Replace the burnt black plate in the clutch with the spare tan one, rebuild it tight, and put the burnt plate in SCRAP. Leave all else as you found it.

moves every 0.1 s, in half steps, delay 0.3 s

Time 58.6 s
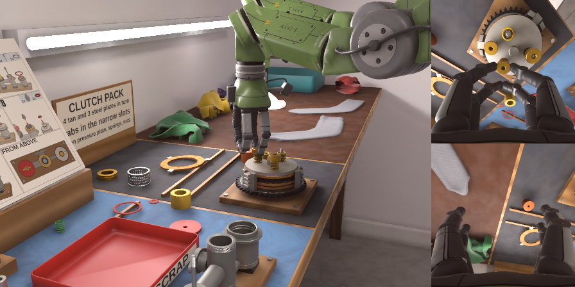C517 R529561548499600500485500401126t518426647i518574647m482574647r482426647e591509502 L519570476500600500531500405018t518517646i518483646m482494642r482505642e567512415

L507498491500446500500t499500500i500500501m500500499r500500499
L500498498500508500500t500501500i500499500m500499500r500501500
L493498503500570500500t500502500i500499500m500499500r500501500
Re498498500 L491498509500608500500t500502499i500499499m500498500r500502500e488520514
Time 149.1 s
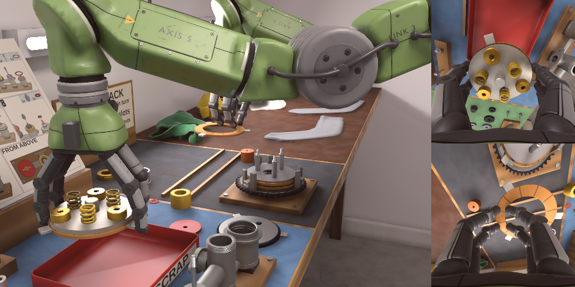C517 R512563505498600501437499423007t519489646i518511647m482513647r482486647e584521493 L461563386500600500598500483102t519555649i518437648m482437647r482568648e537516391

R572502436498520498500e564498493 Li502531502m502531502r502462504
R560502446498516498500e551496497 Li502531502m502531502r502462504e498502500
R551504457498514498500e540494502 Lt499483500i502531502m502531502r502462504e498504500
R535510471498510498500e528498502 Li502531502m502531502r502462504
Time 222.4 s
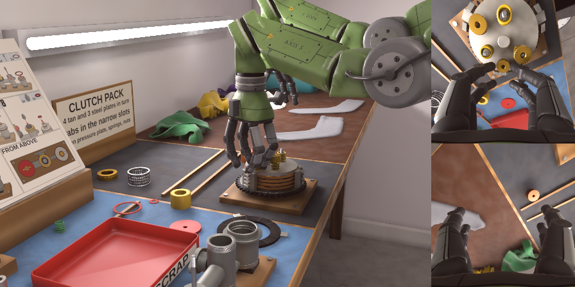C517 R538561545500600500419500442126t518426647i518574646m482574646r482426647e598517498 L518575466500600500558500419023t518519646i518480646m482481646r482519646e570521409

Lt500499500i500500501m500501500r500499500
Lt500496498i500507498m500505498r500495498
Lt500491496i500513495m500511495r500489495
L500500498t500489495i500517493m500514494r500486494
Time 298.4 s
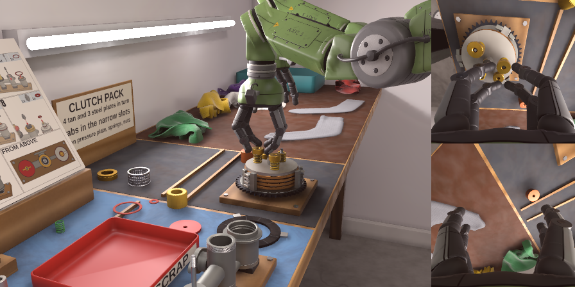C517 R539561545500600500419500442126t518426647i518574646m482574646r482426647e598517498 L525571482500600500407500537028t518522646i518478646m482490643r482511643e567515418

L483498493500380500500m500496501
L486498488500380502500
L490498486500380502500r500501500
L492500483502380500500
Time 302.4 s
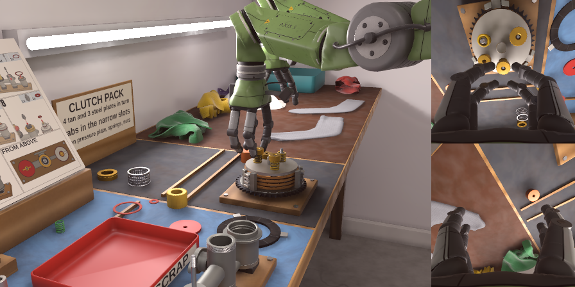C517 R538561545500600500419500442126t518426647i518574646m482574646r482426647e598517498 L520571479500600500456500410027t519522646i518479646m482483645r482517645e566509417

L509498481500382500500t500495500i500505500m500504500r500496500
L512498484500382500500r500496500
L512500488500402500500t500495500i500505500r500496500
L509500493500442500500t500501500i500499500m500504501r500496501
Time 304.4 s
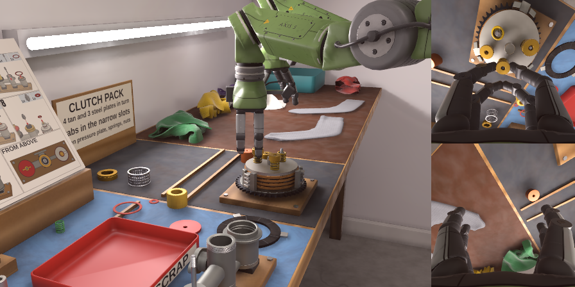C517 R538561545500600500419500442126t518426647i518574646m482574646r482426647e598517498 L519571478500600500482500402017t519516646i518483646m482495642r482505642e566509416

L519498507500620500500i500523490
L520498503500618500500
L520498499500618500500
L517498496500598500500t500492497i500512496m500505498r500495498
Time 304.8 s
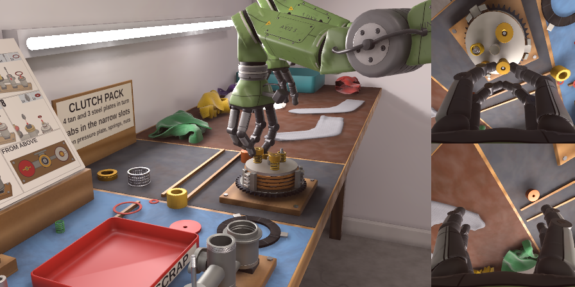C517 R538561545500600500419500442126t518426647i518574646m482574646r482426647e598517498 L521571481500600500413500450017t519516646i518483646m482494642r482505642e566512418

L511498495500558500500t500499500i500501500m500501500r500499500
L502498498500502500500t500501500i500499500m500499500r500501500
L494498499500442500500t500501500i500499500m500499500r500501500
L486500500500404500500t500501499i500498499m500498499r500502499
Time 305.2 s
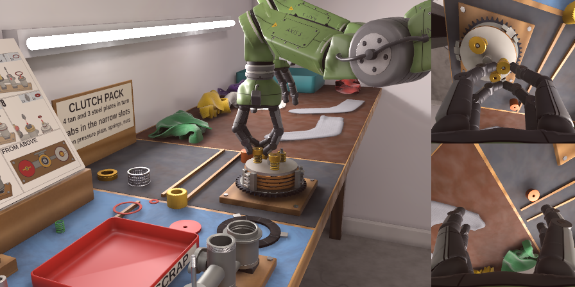C517 R538561545500600500419500442126t518426647i518574646m482574646r482426647e598517498 L525571482500600500404500528018t519517646i518483646m482494642r482506642e567515418

L484500498500390500500t500502500i500497500m500497500r500502500
L485498492500388500500t500503499i500496499m500496500r500503500
L485498490502390500500i500498500r500503500
L488498488502390500500t500501500m500493502r500508502
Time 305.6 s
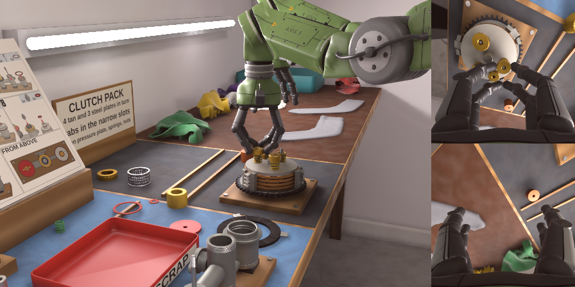C517 R538561545500600500419500442126t518426647i518574646m482574646r482426647e598517498 L523571482500600500400500500023t519520647i518481647m482492643r482508643e567514418

L490498484500390500500m500492503r500509503
L494500483500390500500m500492503r500509503
L497500481500390500500m500494502r500506502
L499498482500390500500
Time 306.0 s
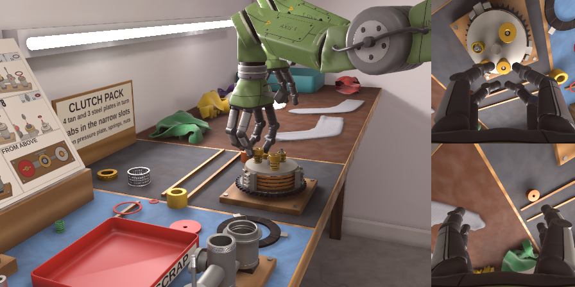C517 R539561545500600500419500442126t518426647i518574646m482574646r482426647e598517498 L520571480500600500438500422029t519522646i518478646m482486644r482514644e566509418

L503498482500390500500
L507500481500390500500t500495500i500504500m500504500r500496500
L508500483500390500500
L508498485500410500500t500495500i500504500r500496500
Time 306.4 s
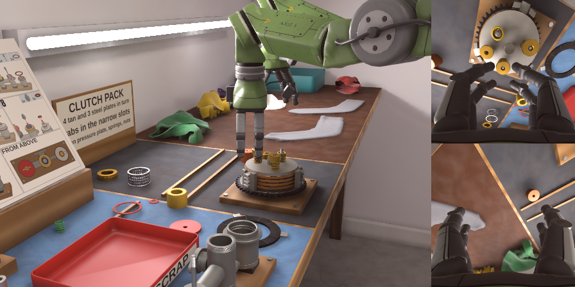C517 R538561545500600500419500442126t518426647i518574646m482574646r482426647e598517498 L519571477500600500512500401028t519522647i518478646m482479646r482521646e567506415

L507498491500446500500t500499500i500505500m500504500r500496500
L502498498500500500500t500495498i500507498m500505498r500495498
L495500507500558500500t500486494i500520492m500516493r500483493
L492500511500596500500t500479490i500530485m500525487r500474487
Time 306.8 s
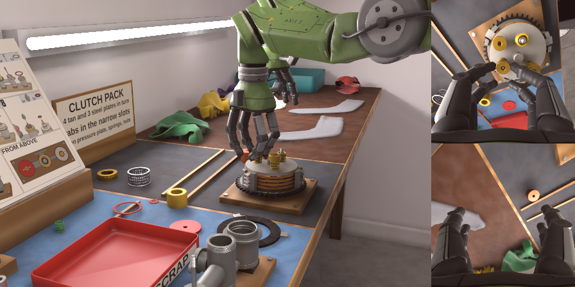C517 R539561545500600500419500442126t518426647i518574646m482574646r482426647e598517498 L520571474500600500569500428022t519519647i518480647m482483646r482517646e568504413

L494498513500610500500t500477489i500531484m500523488r500477487
L498498514500612500500t500477489i500531484m500519490r500481489
L502498516500610500500
L504496515500610500500r500482490
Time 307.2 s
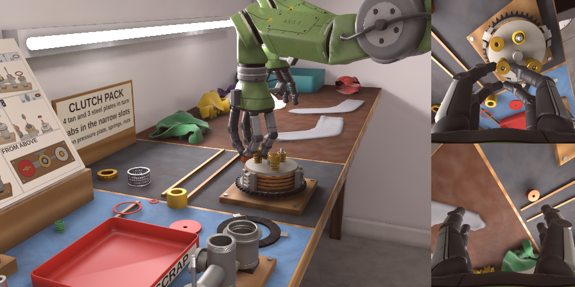C517 R538561545500600500419500442126t518426647i518574646m482574646r482426647e597517498 L520571475500600500546500411018t519517646i518483646m482494642r482505642e567505414

L508496515502610500500
L510498514502610500500
L515498510500610500500
L517496508500610500500
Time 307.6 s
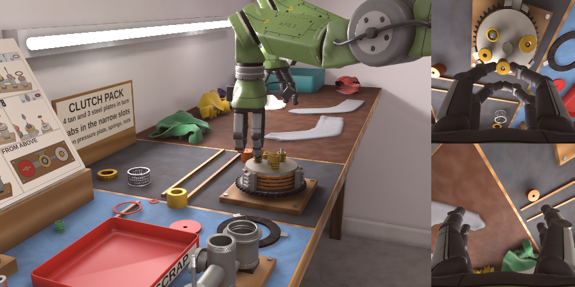C517 R538561545500600500419500442126t518426647i518574646m482574646r482426647e598517498 L519571479500600500469500405017t519516646i518483646m482495642r482505642e566508417

L518498505500612500500
L518498503500612500500
L518498499500610500500
L517498496500590500500
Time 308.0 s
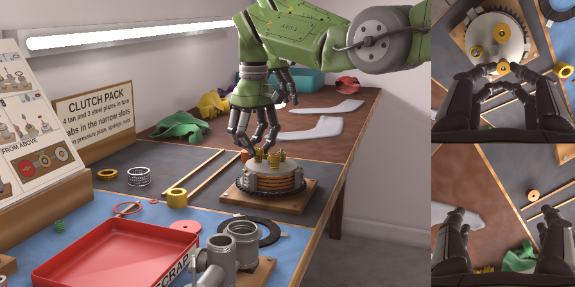C517 R538561545500600500419500442126t518426647i518574646m482574646r482426647e598517498 L521571481500600500411500455017t520516646i518483646m482495642r482505642e566511418

L511498495500556500500
L507498497500526500500t498478490i501530485m500518491
hold
Li501530485
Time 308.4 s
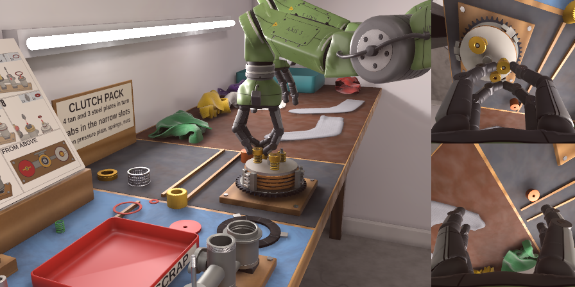C517 R539561545500600500419500442126t518426647i518574646m482574646r482426647e598517498 L525571482500600500404500527017t520516646i518483646m482495642r482505642e568514418

Li501529485m500517490r500482490
Lt498479491i502529486m500517491r500483491
Lt499489496i501515494m500509496r500491496
L502496498t501500500i500501500m500501500r500499500
Lt500501500i500499500m500499500r500501500
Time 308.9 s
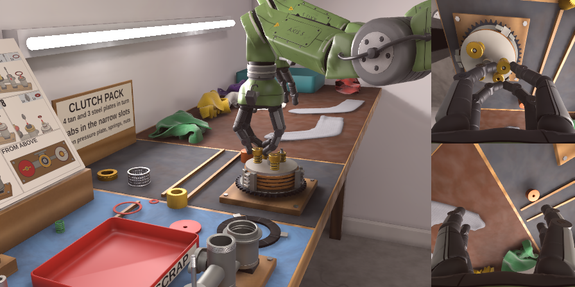C517 R538561545500600500419500442126t518426647i518574646m482574646r482426647e598517498 L525571482500600500407500538017t519517646i518483646m482495642r482506642e568515417

Lt500501500i500499500m500499500
Lt499501499i500498499m500498499r500501499
Lt500502500i500498500m500498500r500502500
Lt499507500i500493500m500488502r500512502
Lm500486503r500514503
Lt499503500i500496500m500487503r500513503
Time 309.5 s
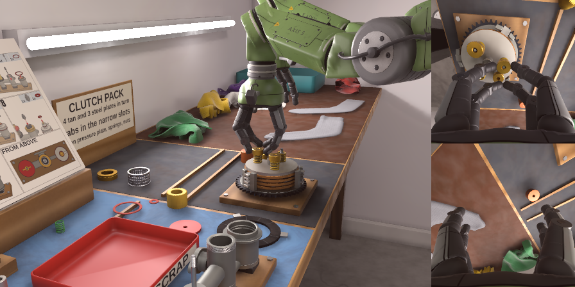C517 R539561545500600500419500442126t518426647i518574646m482574646r482426647e598517498 L525571482500600500408500538023t520520646i518481646m482492642r482508643e568515417

Lm500492502r500508502
hold
hold
L500488498m500498500r500501500
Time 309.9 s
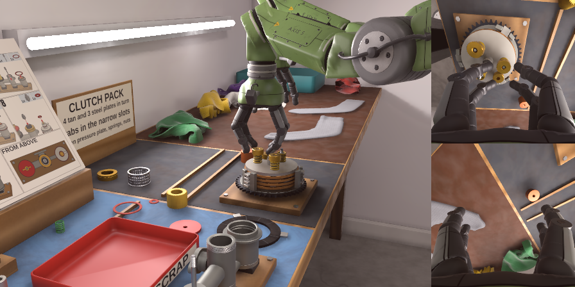C517 R539561545500600500419500442126t518426647i518574646m482574646r482426647e598517498 L525571482500600500408500538035t519525647i518475646m482478646r482522646e568514417

L500472498
L505464505500486500500r500501500
L510468516500464500500
L515478524500450500500
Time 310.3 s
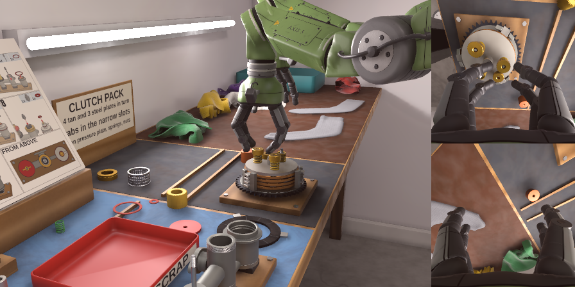C517 R538561545500600500419500442126t518426647i518574646m482574646r482426647e598517498 L525569482500600500408500538034t519525647i518475646m482476646r482524646e568514417

L515488524500448500500
L513496520500456498500
L510496518500464500500
L507498509500476500500
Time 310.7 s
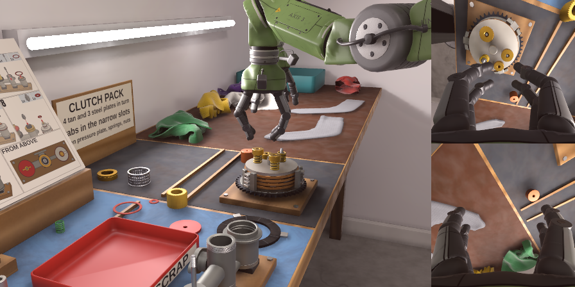C517 R539561545500600500419500442126t518426647i518574646m482574646r482426647e598517498 L527564485500600500401500513034t519525647i518475646m482475646r482525646e567510420

L504500503
hold
hold
hold
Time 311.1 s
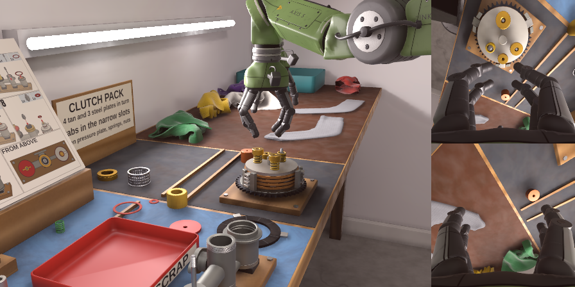C517 R538561545500600500419500442126t518426647i518574646m482574646r482426647e598517498 L529563489500600499400500490034t519525647i518475646m482475646r482525646e567508422

L502514498
L502528498
L502540498
L502544498t500497500i500502500m500502500r500498500
L503540496502498500500t500491500i500507500m500507500r500492500
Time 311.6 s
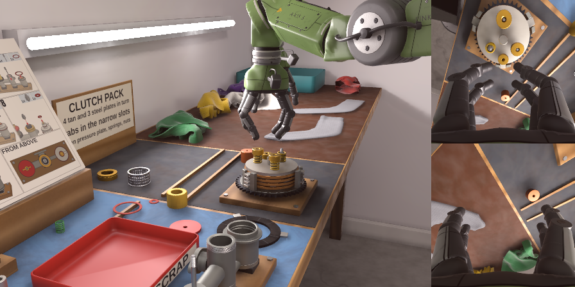C517 R539561545500600500419500442126t518426647i518574646m482574646r482426647e598517498 L529566489500600499400500490034t519525647i518475646m482475646r482525646e567508422

L501528496t500497500i500502500m500502500r500498500
L501514496t500496499i500507499m500507499r500493499
L502504498t500492497i500512496m500512496r500488496
L502502498t500489496i500515495m500515495r500485495
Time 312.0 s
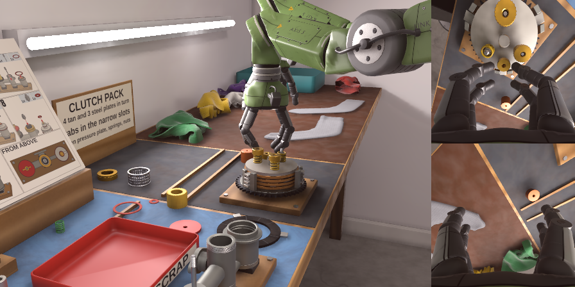C517 R538561545500600500419500442126t518426647i518574646m482574646r482426647e598517498 L529574489501600500401501490025t519520647i518478646m482478646r482521646e567512422

hold
Li500513496m500506498r500494498
Lt500490497
hold
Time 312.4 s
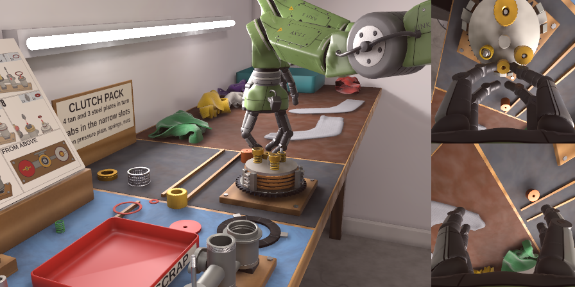C517 R539561545500600500419500442126t518426647i518574646m482574646r482426647e598517498 L529575489500600500401500490019t519517646i518483645m482491642r482509642e567513422

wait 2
L502490498
L502480498
L502468498
L503464496
L503464494500496500500
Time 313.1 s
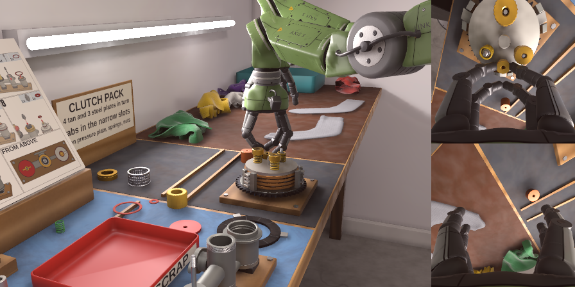C517 R538561545500600500419500442126t518426647i518574646m482574646r482426647e598517498 L529574489500600500401500490018t519516646i518482646m482493642r482507642e567512422

L505466493500488500500
L510478489500478500500
L512492484498468500500
L513498480500464500500
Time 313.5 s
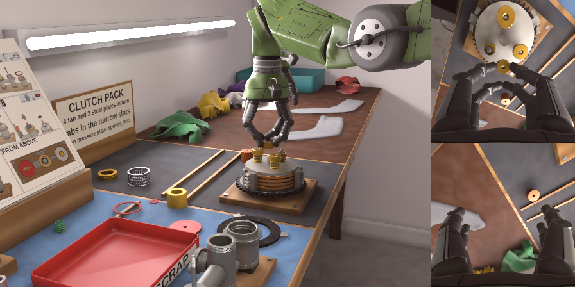C517 R539561545500600500419500442126t518426647i518574646m482574646r482426647e598517498 L529568489500600500401500489018t519516646i518482646m482493642r482507642e567510421

L513498480500464500500
L515498480500464500500
L515500482500466500500
L510504485500474500500
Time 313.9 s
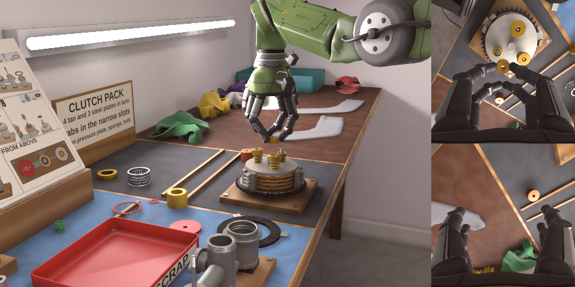C517 R538561545500600500419500442126t518426647i518574646m482574646r482426647e598517498 L531566486500600500405500469018t519516646i518482646m482493642r482507642e569508419

L508506489500482500500
L505506495
hold
L500502498
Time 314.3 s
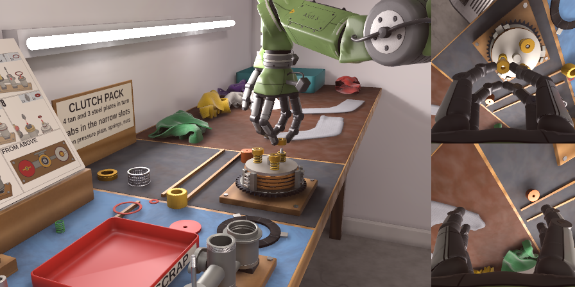C517 R539561545500600500419500442126t518426647i518574646m482574646r482426647e597517498 L534566483500600500415500448018t519516646i518482646m482493642r482507642e571508415

hold
hold
hold
hold
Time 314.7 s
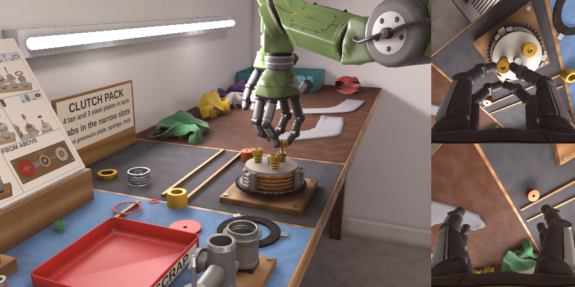C517 R538561545500600500419500442126t518426647i518574646m482574646r482426647e597517498 L534567482500600500417500444018t519516646i518482646m482493642r482507642e572508415

L501500496t500491497i500514495
L501504496
L501508496
L500508498
L502506498500506500500
L508504501500546500500
L514502502500590500500
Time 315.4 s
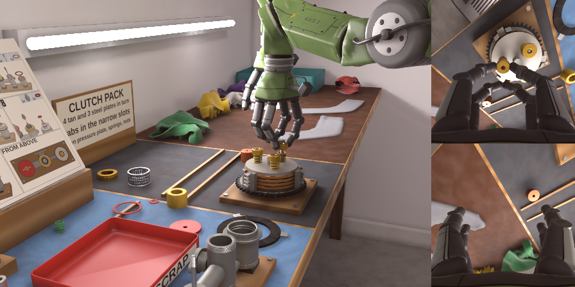C517 R538561545500600500419500442126t518426647i518574646m482574646r482426647e597517498 L534568482500600500417500445018t519517646i518482646m482493642r482507642e572508415

L518500501500614500500
L519500497500618500500
L519500493500618500500
L518500490500618500500
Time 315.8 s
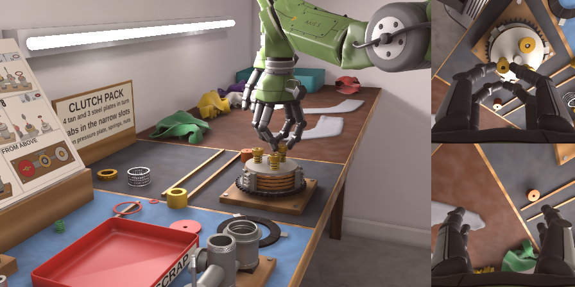C517 R538561545500600500419500442126t518426647i518574646m482574646r482426647e598517498 L535569483500600500404500473018t519516646i518482646m482493642r482507642e572510415

L516500488500618500500
L512500484500618500500
L509500481500618500500
L507500481500618500500
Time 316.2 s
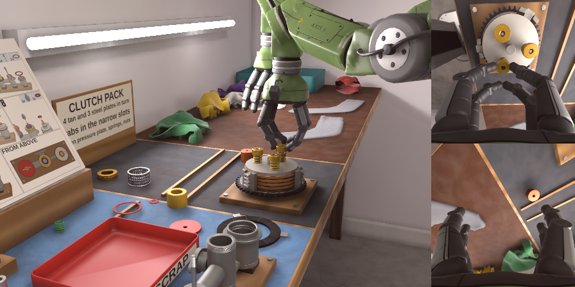C517 R539561545500600500419500442126t518426647i518574646m482574646r482426647e598517498 L539569482500600500422500563018t519517646i518483646m482493642r482507642e574515413

L503500480500618500500
L501500482500610500500
L500500486498576500500
L499500492498540500500
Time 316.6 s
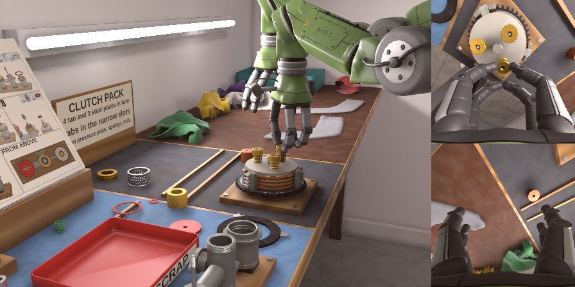C517 R539561545500600500419500442126t518426647i518574646m482574646r482426647e597517498 L541569479500600500486500599018t519517646i518483646m482493642r482507642e575518411

L501500496500514500500
hold
hold
Lt500493498i500510497m500502500
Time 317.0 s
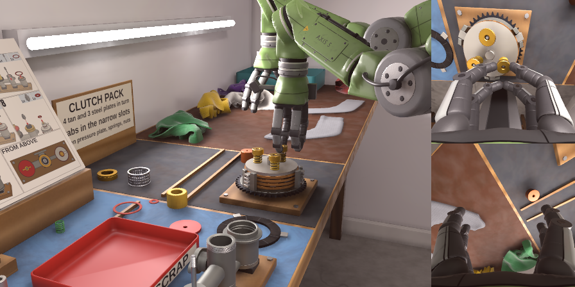C517 R538561545500600500419500442126t518426647i518574646m482574646r482426647e597517498 L540569477500600500541500591018t519517646i518483646m482493642r482507642e575526411

Lt500497499i500504499m500501500r500499500
Lt500501500i500499500m500499500r500501500
Lt500501500i500499500m500498500r500501500
Lt500502500i500498500m500498500r500502500
L500498498t500502500i500498500m500497500r500503500
Lt500503500i500497500m500497500r500503500
Lt500502500i500499500m500496501r500505501
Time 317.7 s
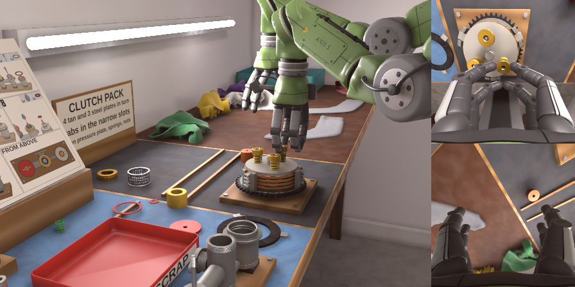C517 R538561545500600500419500442126t518426647i518574646m482574646r482426647e597517498 L540569477500600500542500591022t519519647i518481646m482491642r482508642e575527411

Lm500493503r500508503
Lm500492503r500509503
L502500498500492500500i500499500m500493503r500507503
L503500505500454500500m500495502r500505502e497500506
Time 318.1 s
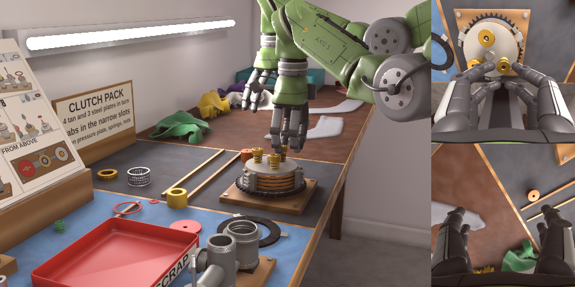C517 R538561545500600500419500442126t518426647i518574646m482574646r482426647e597517498 L540569477500600500542500591027t519522647i518479646m482488643r482512643e575527411

L505502511500410500500
L504502515500388500500
L502500514500384500500m500499500r500501500
L496498514500382500500m500499500r500501500
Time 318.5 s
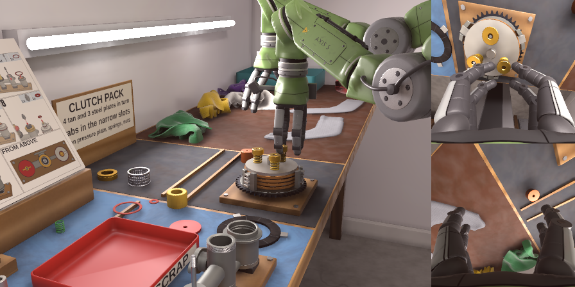C517 R539561545500600500419500442126t518426647i518574646m482574646r482426647e597517498 L540569478500600500522500598028t519522647i518478646m482480646r482520646e575527411

L492498513502382500500
L488498512502382500500
L487500508500382500500
L485498504500382500500
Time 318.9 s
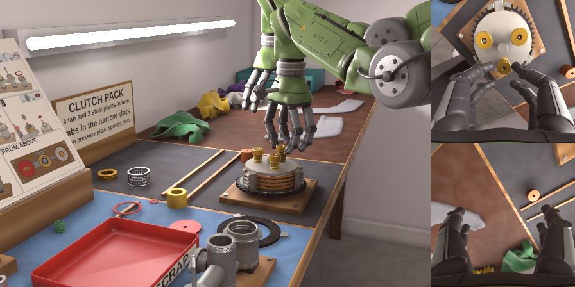C517 R539561545500600500419500442126t518426647i518574646m482574646r482426647e597517498 L540570481500600499434501575028t519522647i518478646m482478646r482522647e573522414

L484498502500382500500t499497500i500502500m500503500r500497500
L482498497500382502500t499495500i500504500m500505500r500495500
L485498494500390502500t500495500
L491498493500424500500t500495500i500504500m500505500r500495500
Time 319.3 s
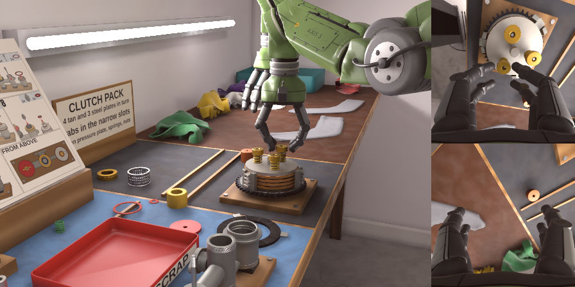C517 R538561545500600500419500442126t518426647i518574646m482574646r482426647e597517498 L537570483501600500401501510028t519522647i518478646m482478647r482522647e572518415

Lt500498500i500501500m500501500r500499500
L506500499500532500500t500493497i500509497m500509497r500491497
L516500502502586500500t500487494i500518493m500516493r500484493
L520500501502614500500t500484492i500523490m500520490r500480490
